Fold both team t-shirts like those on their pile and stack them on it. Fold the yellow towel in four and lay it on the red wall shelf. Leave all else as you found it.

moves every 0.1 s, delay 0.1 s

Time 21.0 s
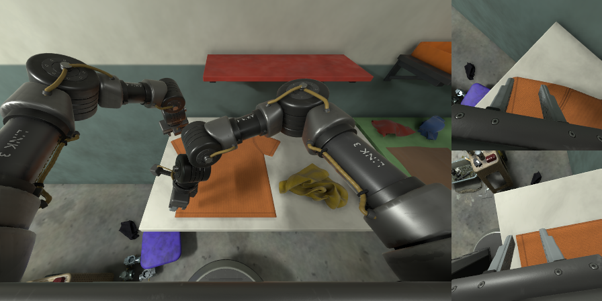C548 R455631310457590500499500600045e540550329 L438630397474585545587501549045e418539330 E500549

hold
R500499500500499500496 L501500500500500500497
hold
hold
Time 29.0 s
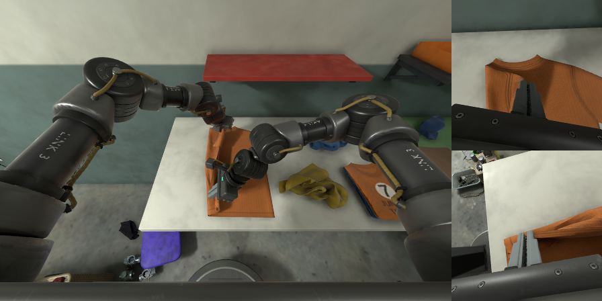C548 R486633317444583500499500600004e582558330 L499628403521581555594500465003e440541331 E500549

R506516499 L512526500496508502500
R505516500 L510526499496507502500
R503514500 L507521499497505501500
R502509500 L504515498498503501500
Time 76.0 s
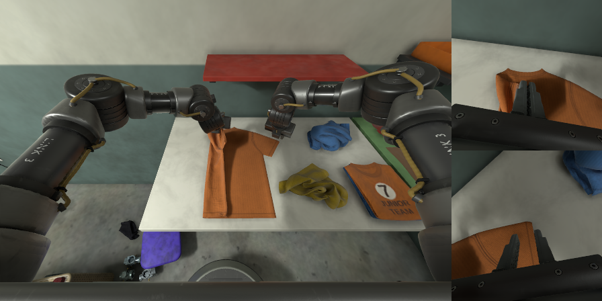C548 R561630391524588541587499450027e587542329 L491616399510566574599500487003e428549332 E500549

L465488501504490500500e485491498
L464491501500490500500
L465492501497490500500
L464493500495490500500
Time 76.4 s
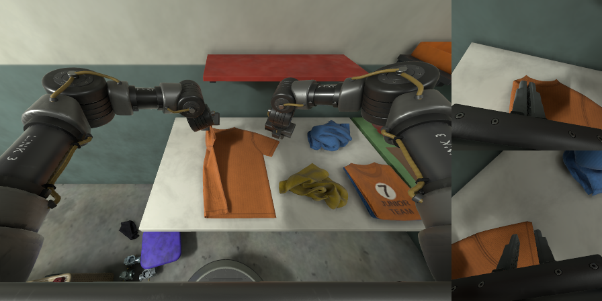C548 R561630391524588541587499450027e587542329 L478612399500564577600500500003e422545331 E500549

L465495499495490500500
L464497500494489500500
L464501501493489500500
L463504502493490499500
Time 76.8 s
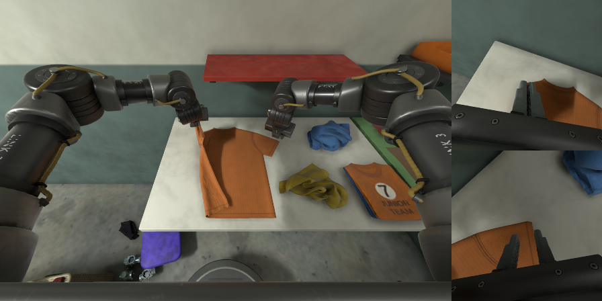C548 R561630391524588541587499450027e587542329 L464610399490569572599500514003e416543330 E500549

L463508502492491498500
L465511501491491498500
L470513501492492498500
L479512500494494499500
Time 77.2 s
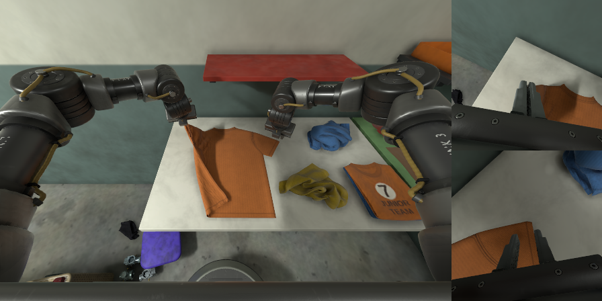C548 R561630391524588541587499450027e587542329 L452613400484576563597500525003e411544329 E500549

L488509499497496499500
L495504499498498500500
hold
hold
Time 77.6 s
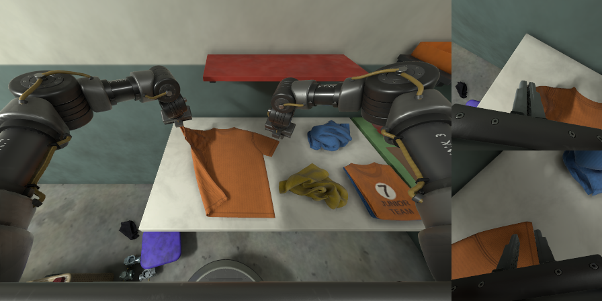C548 R561630391524588541587499450027e587542329 L446617400481580557595500530003e409545328 E500549

hold
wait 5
R496496493500496501500
R491491486499492501500
R486485476498487501500
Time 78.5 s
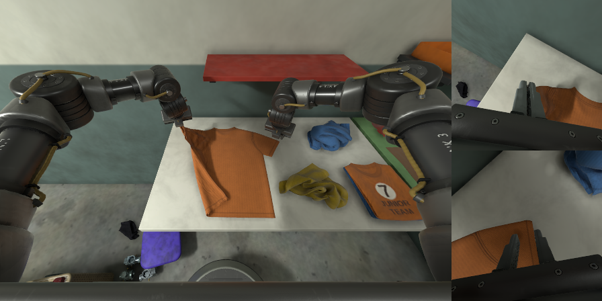C548 R561630390524588541587499451027e588542329 L446616400481580557595500530003e409545328 E500549

R482482469497485500500
R477483465496483501500e511481494
R473487464496482501500e507483495
R470490464496482501500e502487497
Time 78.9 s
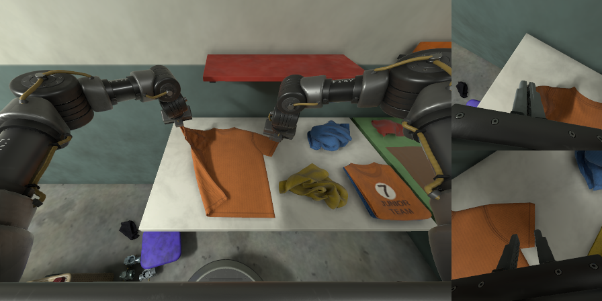C548 R554624379515589542595499469027e593536327 L446616400481580557595500530003e409545329 E500549

R469493463496482501500e499490498
R468495463496483501500
R469498462496483500500
R470500464494483499500
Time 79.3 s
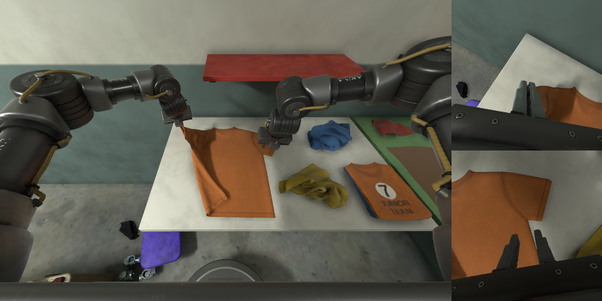C548 R541620363503592540600499495027e593531325 L446616400481580557595500530003e409545329 E500549

R470502466492483498500
R470504468492484498500
R469506468492484498500
R467507467492484498500
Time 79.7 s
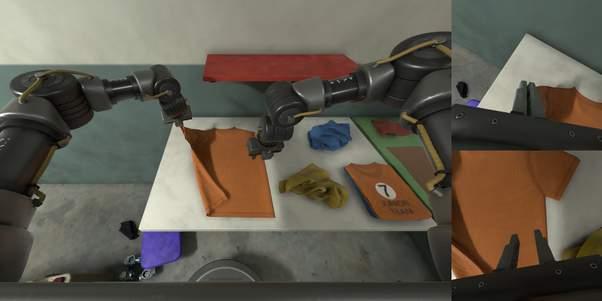C548 R529621350497595532598497517027e587530327 L446616400481580557595500530003e409545329 E500549

R464506466492484498500
R463508464492484498500
R464511464492484497500e462503505
R463513463492484497500
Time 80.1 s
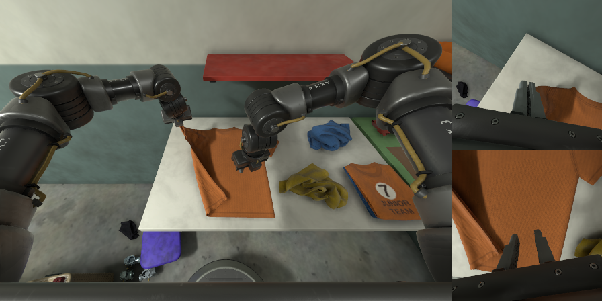C548 R516624337494598520592497539027e576531329 L446616400481580557595500530003e409545329 E500549

R463513465492485498500
R469510472493488499500
R478507480495492499500
R489504489498496499500
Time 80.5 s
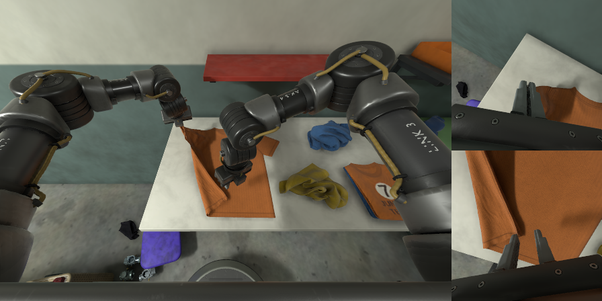C548 R503629325494599510583499555027e561534331 L446616400481580557595500530003e409545329 E500549

R496502495499498500500
hold
hold
hold
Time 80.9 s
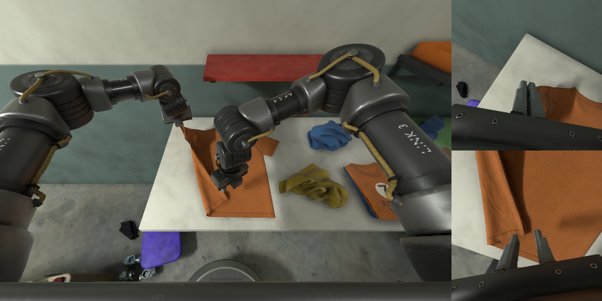C548 R501630323495600508582500557027e558535331 L446616400481580557595500530003e409545329 E500549

R499505499499500499500
R497512497497500498500
R496520494495500496500
R496524493494500496500
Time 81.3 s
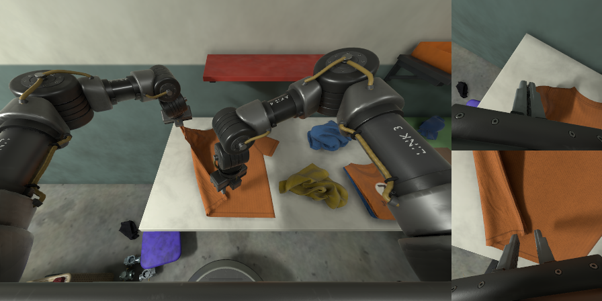C548 R500633322496600506582500557027e557537331 L446616400481580557595500530003e409545329 E500549

R497522495495500497500
R498519498
R499514500
R499513501
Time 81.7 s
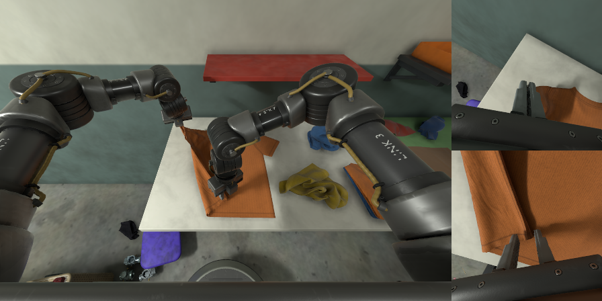C548 R499640321500600500582500557027e552544331 L446616400481580557595500530003e409545328 E500549

R500509501
R500507500500500499500
R500503500
hold
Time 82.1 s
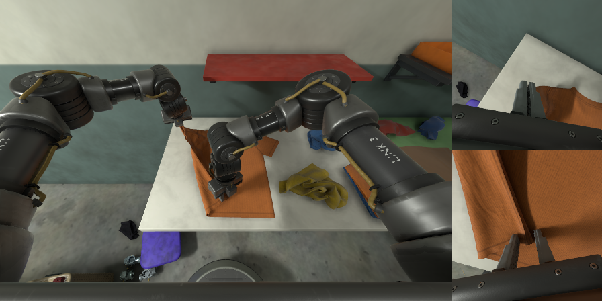C548 R499644321500600500582500557028e552547331 L446616400481580557595500530003e409545328 E500549

R500500500
R500500500500500500495
hold
hold
hold
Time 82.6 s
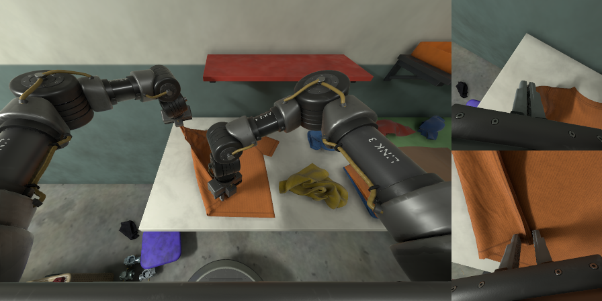C548 R499644321501600500582499557023e551547331 L446616400481580557595500530003e409545329 E500549

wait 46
R500500500500500500494
hold
hold
hold
R500500500500500500495
hold
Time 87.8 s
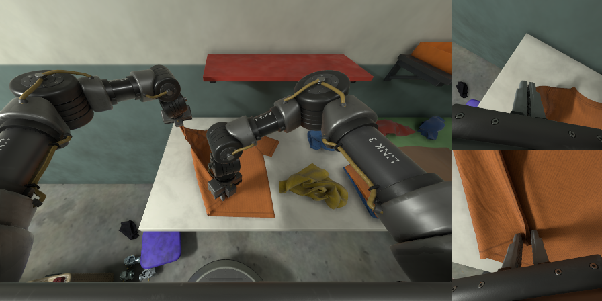C548 R499644321501600500582500557017e551547331 L446616400481580557595500530003e409545329 E500549

R500500500500500500497
hold
R500500500500500500497
hold
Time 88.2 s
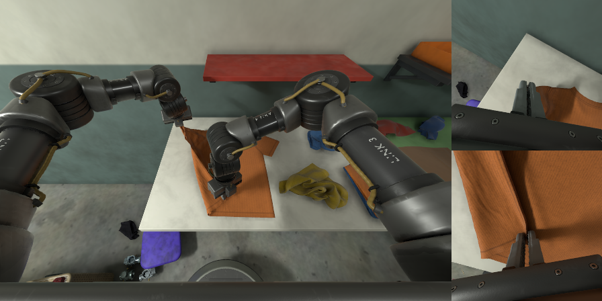C548 R499644321501600500582500557008e551547331 L446616400481580557595500530003e409545329 E500549

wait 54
R500500499
R499497498500501502500
R498493497500502503500
R495488497500504504500
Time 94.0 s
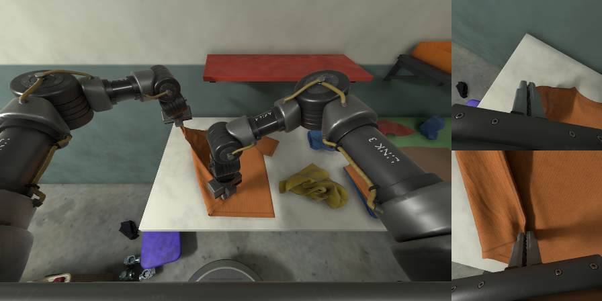C548 R499644321500600500582500557003e552547331 L446616400481580557595500530003e409545329 E500549

R493486496500504505500
R491484495500505506500
R492484495500505506500
R493487496499504505500
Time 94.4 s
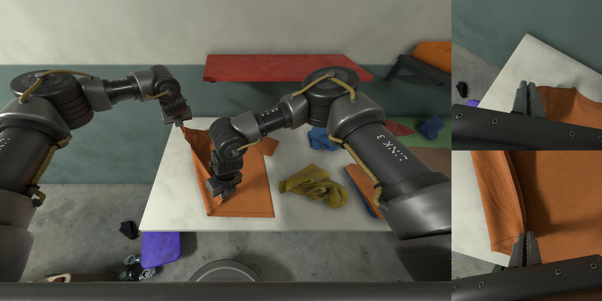C548 R496639319493600500585505553003e555545331 L446616400481580557595500530003e409545329 E500549

R496491497499503503500
R497495498
hold
hold
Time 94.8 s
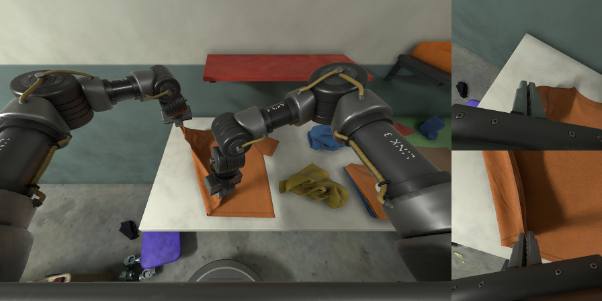C548 R494635318489599500587510549003e556543332 L446616400481580557595500530003e409545329 E500549

hold
hold
R496498496500501502500
R490495493500503503500 L500500499
R483491490499505505500 L501499498
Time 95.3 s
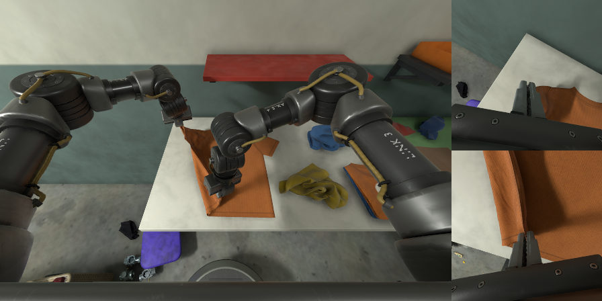C548 R494635318488599500587510548003e556543331 L446616400481580557595500530003e409545328 E500549

R479489489498507506500e493496499 L501499498
R476488487498508507500 L502499498
R475490485498508508500 L503499498
R474493485498508508500
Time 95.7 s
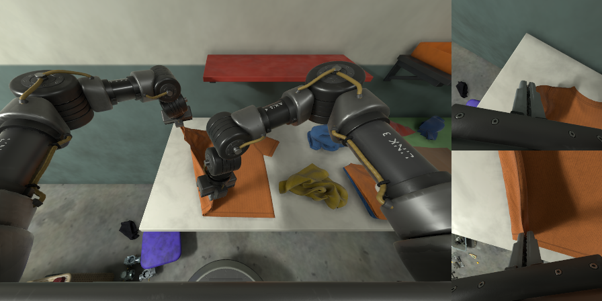C548 R486631314481598499590518541003e554542331 L446617399481580557595500530003e409545329 E500549

R473495486498509509500 L502498499501500500500
R472497490498509508500 L502498499502501500500
R472500491497509508500 L504497498502502501500
R472503492497508507500 L505497498502503501500
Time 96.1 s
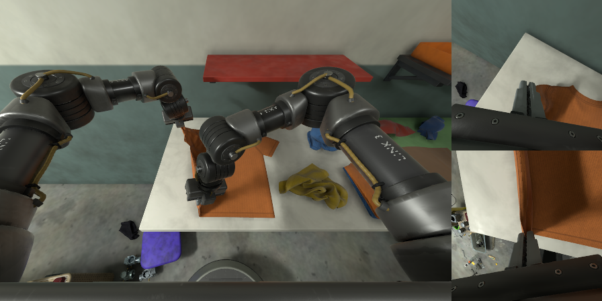C548 R476629308470595500591529529003e550545331 L447616399482579558595500530003e409545329 E500549

R473505493497508507500 L506497498503503501500
R477505496497507506500 L505497498
R484504499498505505500 L504497499502501500500
R491502500 L503498499501501500500
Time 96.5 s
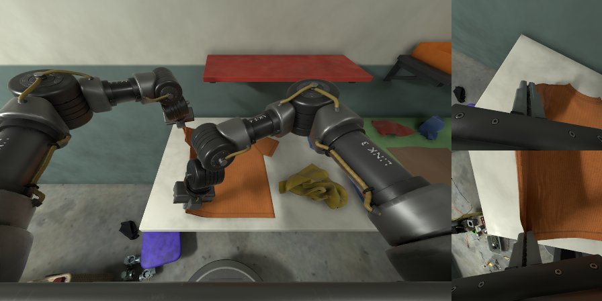C548 R465631306462592499591538518003e546551330 L449615398483577562596500527003e409545328 E500549

R497501500
hold
hold
hold
hold
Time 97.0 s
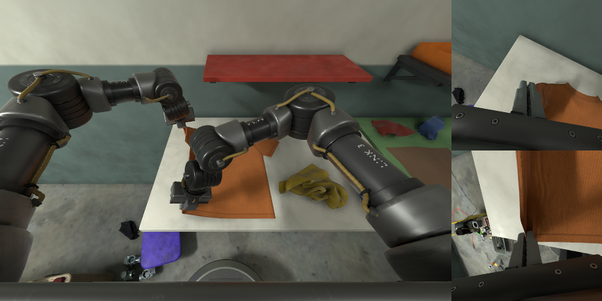C548 R463631306459591500590540516003e545553330 L450615398483576562597500526003e409545328 E500549

hold
R503499500500501500500 L506499500502502500500
R506498499499502501500 L513500499504504501500
R510498499 L522499499506506501500
R513498499499502502500 L528499499507507502500
R514498499499502502500 L530498501508508502500
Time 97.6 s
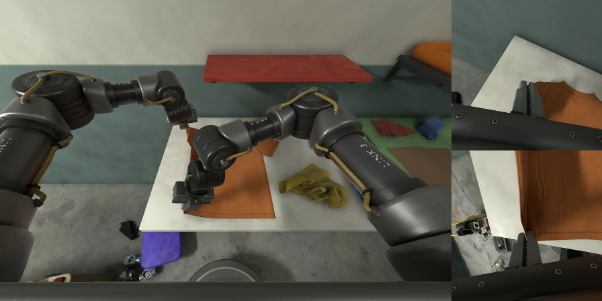C548 R465631306459591500590541514003e548553331 L454615398486573566598500521003e410545329 E500549

R514499500499503502500 L530499501508508501500e513501504
R513500499498503502500 L529500501506509501500
R514501499 L529501500504510500500
R514500500499502502500 L531504498502510500500
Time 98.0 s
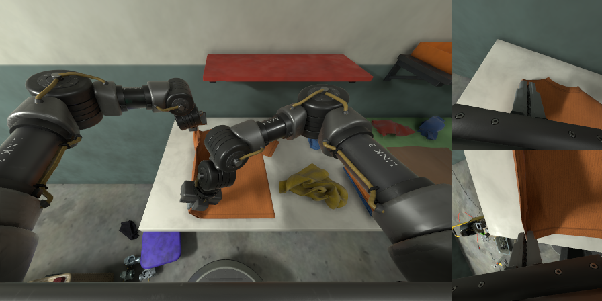C548 R470630305456590500589544510003e554554331 L465614398492566574599500511003e415545330 E500549

R513500500499502502500e517500501 L530506498502510500500
R513501500499502503500 L531507499502510500500
R513502500499502502500 L530507501501510500500
R513503500499502502500 L529509501498510500500
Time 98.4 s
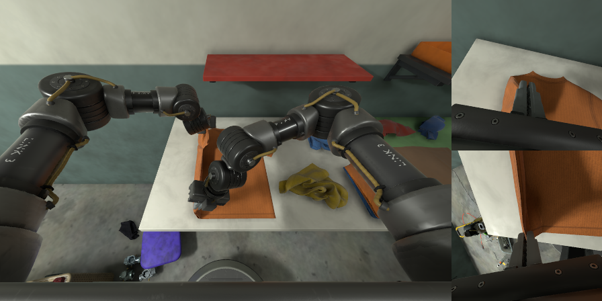C548 R475630305454589500588546508003e561555332 L477616397502564577600501497003e419547331 E500549

R512503501498502502500 L528511500496509500500
R512504500498502502500 L527512500494509500500
R512505500499502502500 L526513500494509501500
R511506500499502502500 L525513501494509501500
